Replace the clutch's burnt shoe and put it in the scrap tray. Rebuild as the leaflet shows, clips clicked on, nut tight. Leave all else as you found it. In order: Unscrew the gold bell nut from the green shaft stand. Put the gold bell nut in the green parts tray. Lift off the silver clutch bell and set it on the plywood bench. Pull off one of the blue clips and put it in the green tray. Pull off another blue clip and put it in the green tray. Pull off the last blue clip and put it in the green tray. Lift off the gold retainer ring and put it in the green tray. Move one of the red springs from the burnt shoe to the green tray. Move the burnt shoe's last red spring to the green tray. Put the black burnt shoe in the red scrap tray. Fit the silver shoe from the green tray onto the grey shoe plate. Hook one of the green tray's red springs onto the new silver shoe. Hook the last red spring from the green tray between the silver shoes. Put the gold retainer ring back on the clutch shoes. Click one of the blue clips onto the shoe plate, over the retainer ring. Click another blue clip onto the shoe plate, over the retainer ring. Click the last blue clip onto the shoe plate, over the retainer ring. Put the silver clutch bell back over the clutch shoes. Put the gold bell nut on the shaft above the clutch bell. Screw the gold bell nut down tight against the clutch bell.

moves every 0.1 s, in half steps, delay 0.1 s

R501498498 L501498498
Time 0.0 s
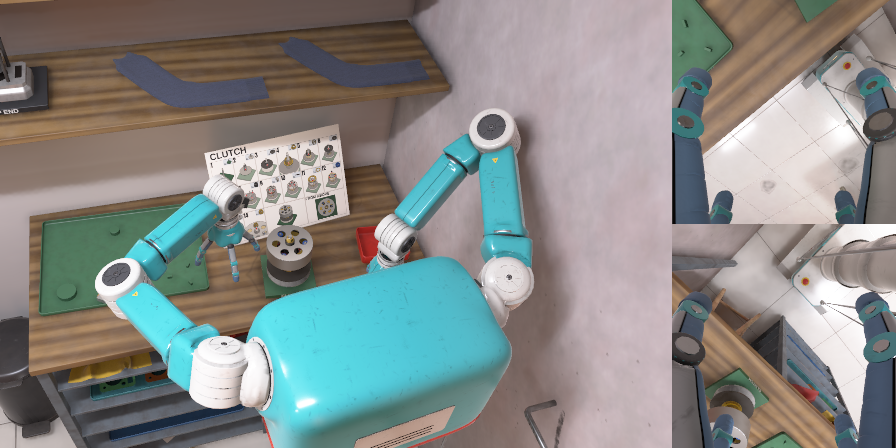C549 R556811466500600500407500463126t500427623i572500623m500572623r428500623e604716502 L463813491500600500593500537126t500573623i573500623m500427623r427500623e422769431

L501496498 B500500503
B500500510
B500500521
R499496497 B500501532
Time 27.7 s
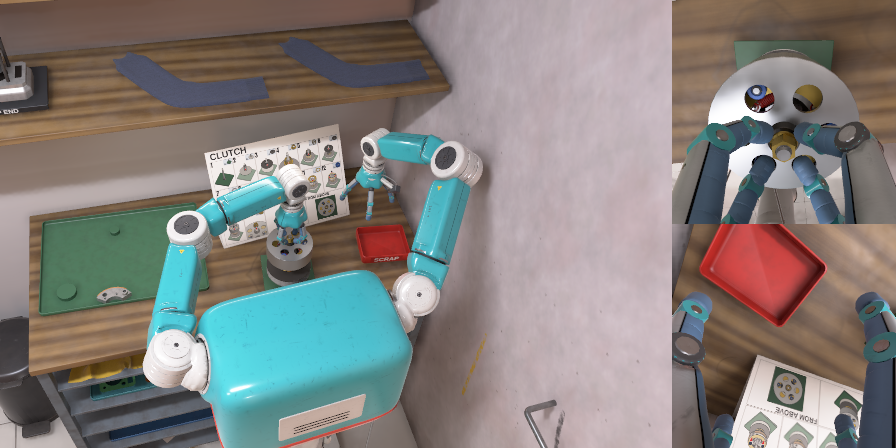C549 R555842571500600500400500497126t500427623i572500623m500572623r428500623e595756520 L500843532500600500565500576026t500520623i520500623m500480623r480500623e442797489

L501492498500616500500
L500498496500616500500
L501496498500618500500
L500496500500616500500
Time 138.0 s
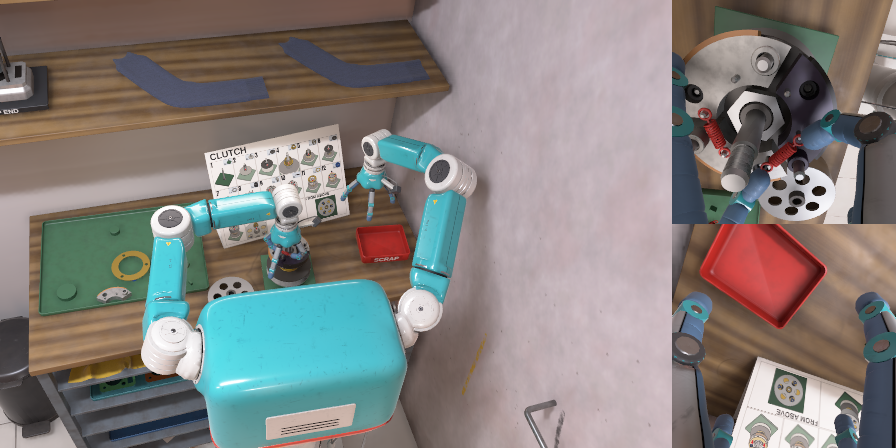C549 R556842571500600500400500498126t500427623i572500623m500572623r428500623e592760514 L497853526500600500592500462036t500525611i587500616m500476611r412500615e430803498

L498472499
L499474497
L501484498
hold
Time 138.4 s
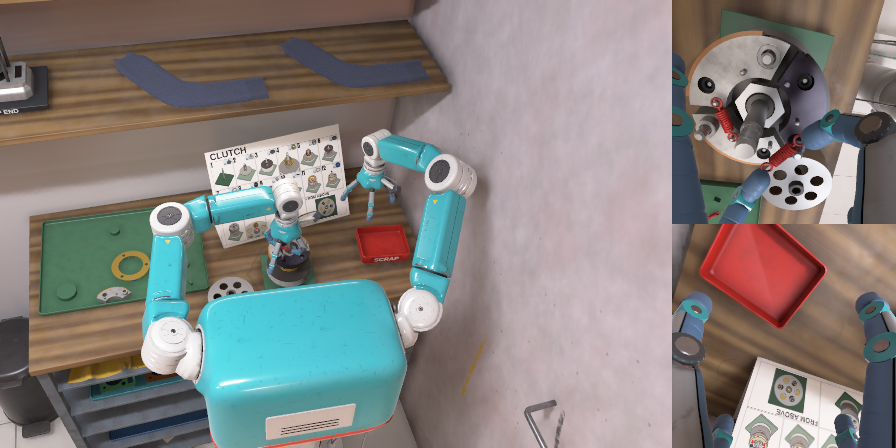C549 R556842571500600500400500498126t500427623i572500623m500572623r428500623e592760514 L497848526500600500592500462036t500525611i587500616m500476611r412500615e430800498

hold
hold
Rt500508500i492500500m500492500r508500500 L495474497
Rt500512500i488500500m500488500r512500500 L483454496
Rt500511500i489500500m500489500r511500500 L457450493500496500500
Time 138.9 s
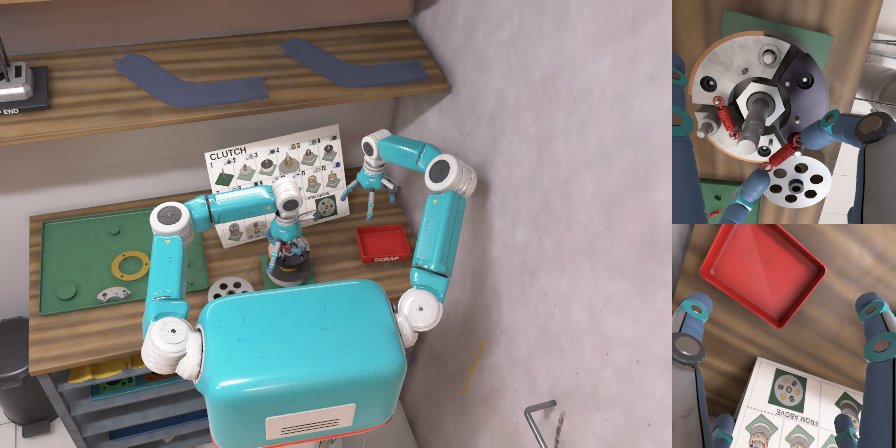C549 R556842571500600500400500498126t500429623i571500624m500571624r429500624e592760514 L496846526500600500592500462036t500525611i587500616m500476611r412500615e430798498

Rt500509499i490500499m500490499r510500499 L428460489500492500500
Rt500506500i490500500m500490500r510500500 L407476490500488500500
Rt500505500i489500500m500489500r511500500 L396492488500486500500
Rt500505500i488500500m500488500r512500500 L394508487498484499500
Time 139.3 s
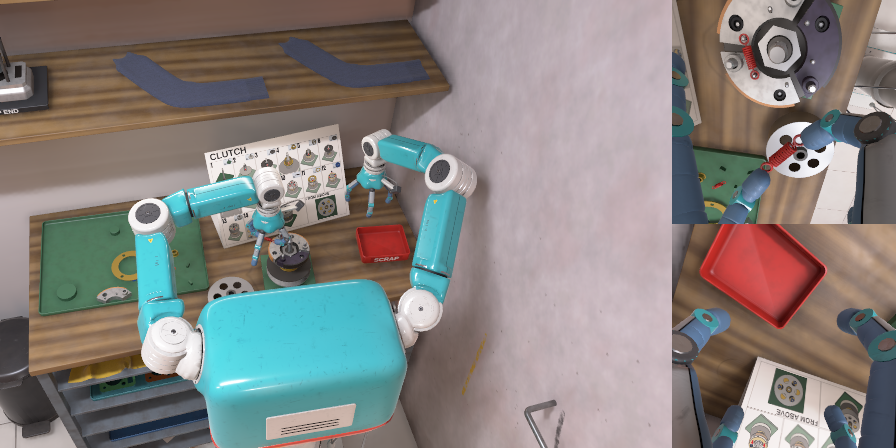C549 R556842571500600500400500498100t500443623i556500623m500556623r444500623e592760514 L482838524500600501594500467036t500525611i587500616m500476611r412500615e417795494

Rt500506500i489500500m500489500r511500500 L397518486498484499500
Rt500508500i489500500m500489500r511500500 L401532488499484502500
Rt500508500i488500500m500488500r512500500 L405542489499484502500
Rt500509500i488500500m500488500r512500500 L405548489500482500500
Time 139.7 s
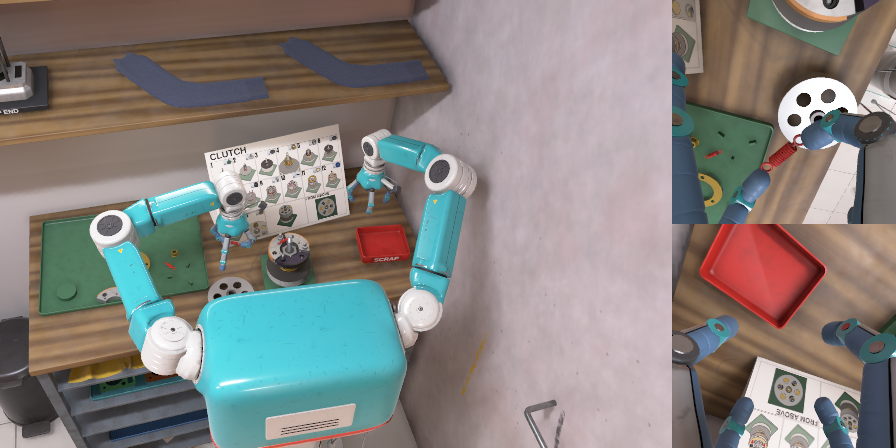C549 R556842571500600500400500498081t500449623i544500623m500544623r456500623e592760514 L460843522500600500598500479036t500525611i587500616m500476611r412500615e398798485

Rt500508500i488500500m500488500r512500500 L405546489500484500500
Rt500511500i487500500m500487500r513500500 L405546489500484500500
Rt500512500i487500500m500487500r513500500 L408546488500484500500
Rt500512500i488500500m500488500r512500500 L408546488499484502500
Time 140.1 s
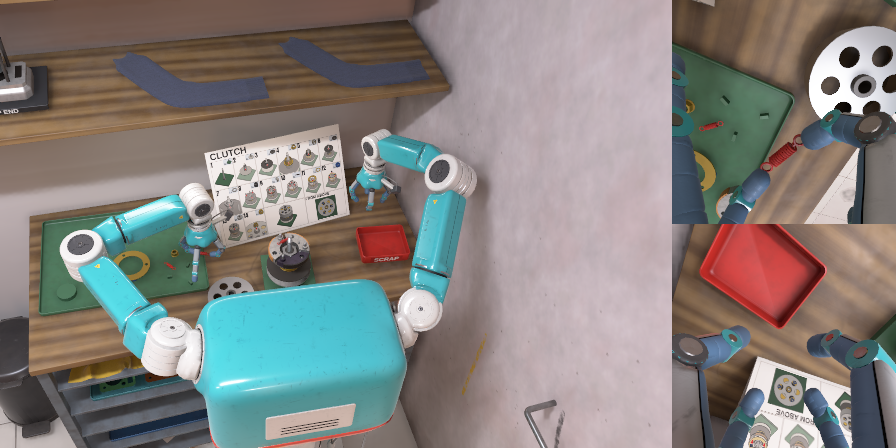C549 R556842571500600500400500498056t500460623i530500624m500530624r470500624e592760514 L439854520501600500600499491036t500525611i587500616m500476611r412500615e383803473

Rt500513500i494500500m500494500r506500500 L407548490499484502500
Rt500513499i495500499m500495499r505500499 L407550490502484501500
Rt500502499i495500498m500495498r505500498 L410554487502484501500
Rt500502498i493500497m500493497r507500497 L426564490500488500500
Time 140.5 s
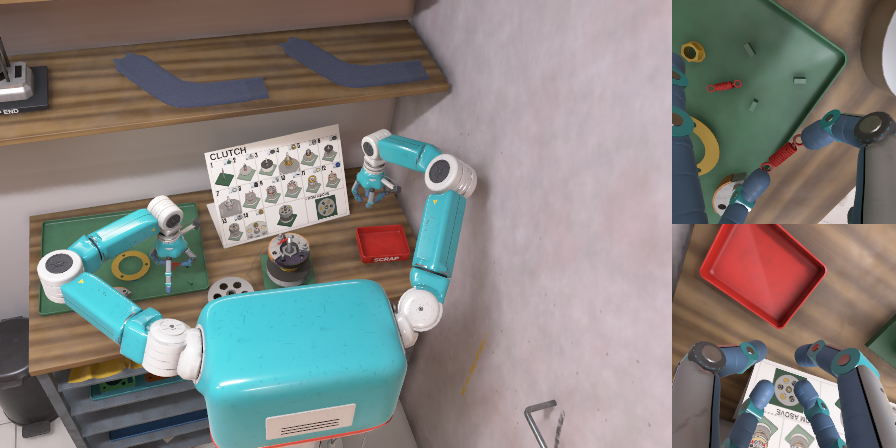C549 R556842571500600500400500498031t500476623i520500624m500520624r480500624e592760514 L418865518500600500600500503036t500525611i587500616m500476611r412500615e374806461

Rt500501500i499500500m500499500r501500500 L445572493500492500500
Rt500505499i497500499m500497499r503500499 L469568497
Rt500504500 L488556497
L498538496
